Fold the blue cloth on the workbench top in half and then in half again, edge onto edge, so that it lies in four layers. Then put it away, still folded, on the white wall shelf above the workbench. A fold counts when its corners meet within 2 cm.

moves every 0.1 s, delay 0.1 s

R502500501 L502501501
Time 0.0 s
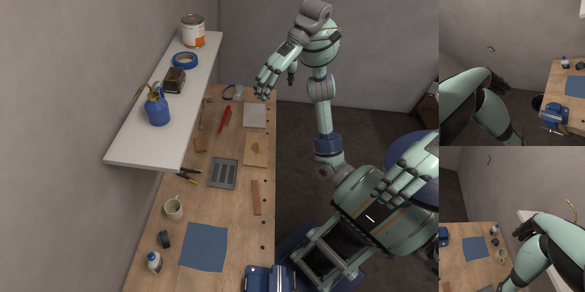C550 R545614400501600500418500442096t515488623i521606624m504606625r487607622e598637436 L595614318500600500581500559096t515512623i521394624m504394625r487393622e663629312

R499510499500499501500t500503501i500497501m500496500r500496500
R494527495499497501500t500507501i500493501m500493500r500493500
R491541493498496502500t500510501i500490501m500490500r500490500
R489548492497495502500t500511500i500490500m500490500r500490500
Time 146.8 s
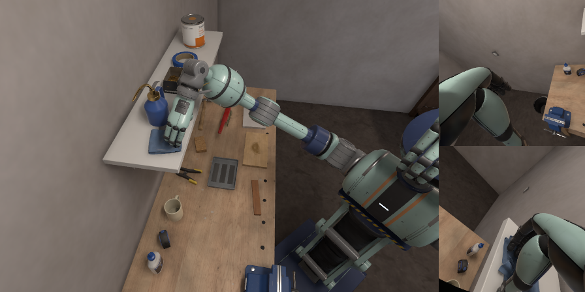C550 R469646380475597500477494403054t510498624i520569625m504566625r487563622e546651420 L595590318500600500581500559096t515512623i521394624m504394625r487393622e664604312

R504497501
R504497500
hold
hold
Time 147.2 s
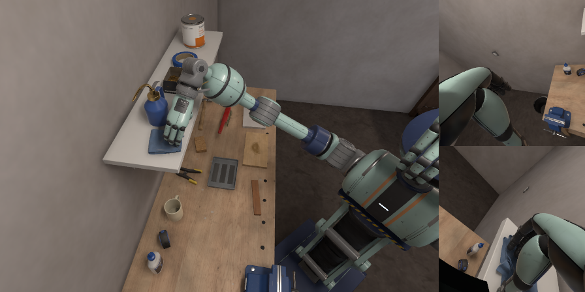C550 R469645380475597501477495403055t510498624i521571625m504566625r487563622e547649418 L595590318500600500581499559096t515512623i521394624m504394625r487393622e664604312

hold
hold
hold
hold
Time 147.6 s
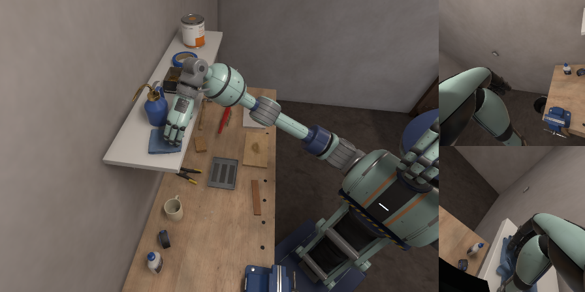C550 R469645380475597501477495403055t510498624i521571625m504566625r487563622e547649418 L595590318500600500581500559096t515512623i521394624m504394625r487393622e664604312

R504500500
hold
R505501501
hold
hold
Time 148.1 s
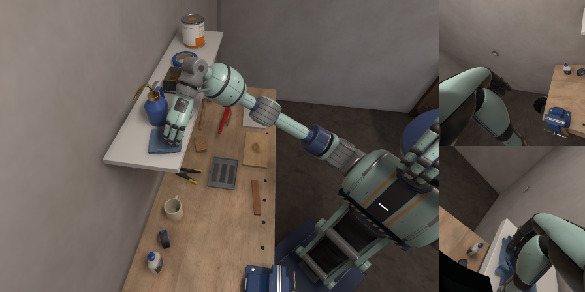C550 R469645380475597501477495403055t510498624i521571625m504566625r487563622e547649418 L595590318500600500581500559096t515512623i521394624m504394625r487393622e664604312

Rt502514500
Rt504522500
hold
hold
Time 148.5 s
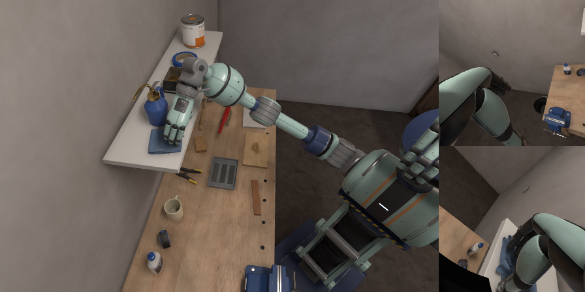C550 R469645380475597501477495403039t513514625i521571625m504566625r487563622e547649418 L595590318500600500581500559096t515512623i521394624m504394625r487393622e664604312

hold
Rt500501500
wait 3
R504503500
R504506501499500500500
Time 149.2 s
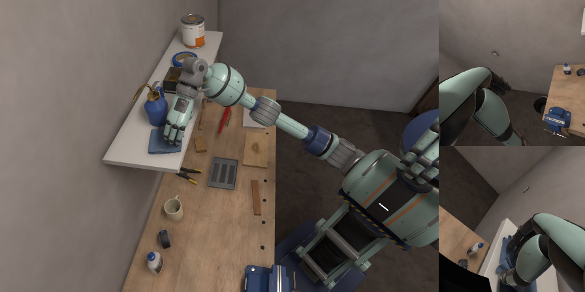C550 R469645380475597501477495403033t514520624i521571625m504566625r487563622e547649418 L595590318500600500581500559096t515512623i521394624m504394625r487393622e664604312

R504507501
R504507501
R504505501499500500500
hold
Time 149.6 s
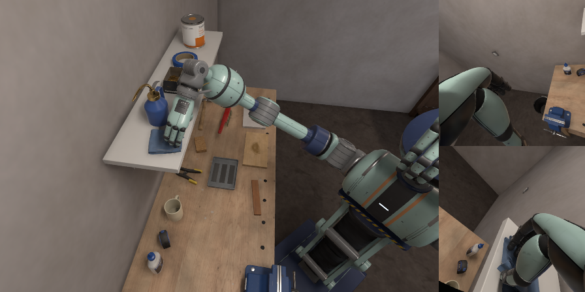C550 R469646380474597499477493403033t513520624i520571625m504566625r487563622e546651420 L595590318500600500581500559096t515512623i521394624m504394625r487393622e664604312

Rt501499500
Rt502499500
R502504501
R502499501t503499500
R503494501
R504491501
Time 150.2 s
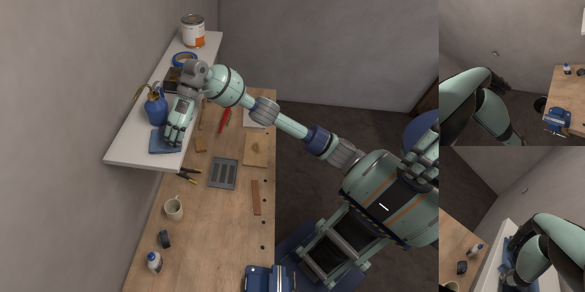C550 R468646380475597499477493403034t515519624i521571625m504566625r487563622e546649418 L595590318500600500581500559096t515512623i521394624m504394625r487393622e664604312

R506491501t499500500
R507494500
hold
Rt499501500
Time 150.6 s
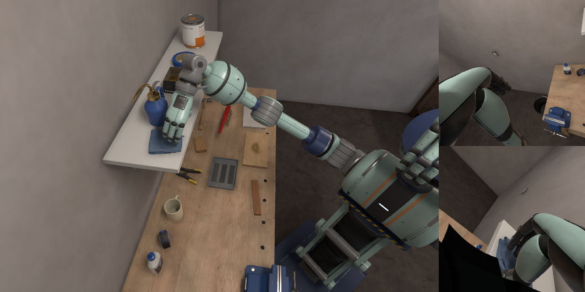C550 R468642380475597499477493403034t515519624i521571626m504566625r487563622e548645415 L595590318500600500581500559096t515512623i521394624m504394625r487393622e664604312

hold
hold
hold
hold
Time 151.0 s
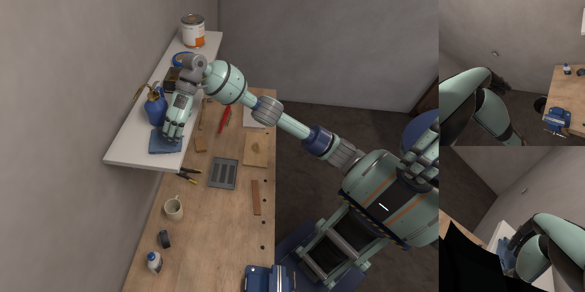C550 R468642381475597499477493403033t514520624i521571626m504566625r487563622e548645415 L594590318500600500581500559096t515512623i521394624m504394625r487393622e664604312

R507502500
hold
R506503501499500500500
hold
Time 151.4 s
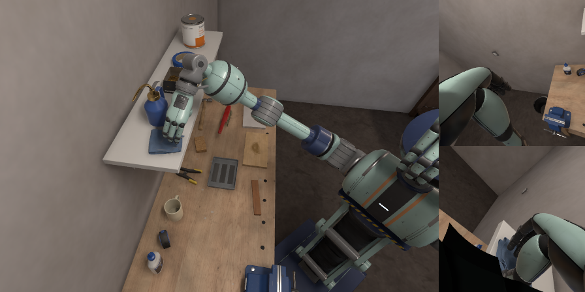C550 R469642380475597499477493403033t514520624i521571626m504566625r487563622e547646415 L595590318500600500581500559096t515512623i521394624m504394625r487393622e664604312

hold
Rt501510500
hold
hold
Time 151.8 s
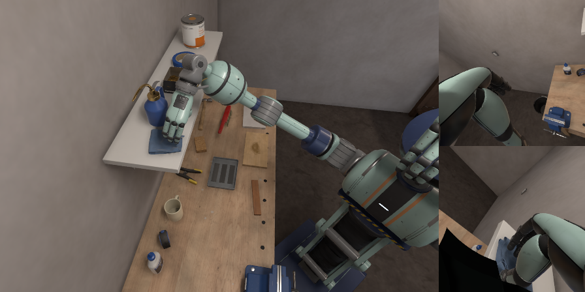C550 R468642380475597499477493403028t515525624i521571626m504566625r487563622e547646415 L595590318500600500581500559096t515512623i521394624m504394625r487393622e664604312

hold
hold
hold
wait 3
R506504500499500501500
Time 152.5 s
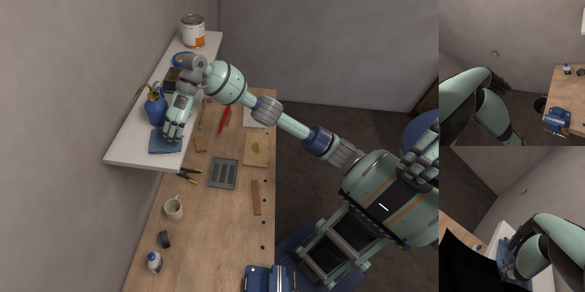C550 R468642380475597499477493403023t515530624i521571626m504566625r487563622e547646415 L595590318500600500581500559096t515512623i521394624m504394625r487393622e664604312

R505507500
R504508501
R504507501
R505507500
